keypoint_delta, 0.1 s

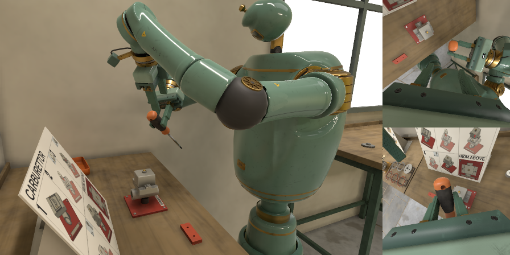R -99 182 803, -19 71 -67, -86 21 47, 33. L -85 91 715, 15 82 55, 21 -57 80, 60. Base. Camera 444, 1 23 97, 100 -3 0

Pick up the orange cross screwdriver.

R519492481472495503525476467 L500500500 B500500500
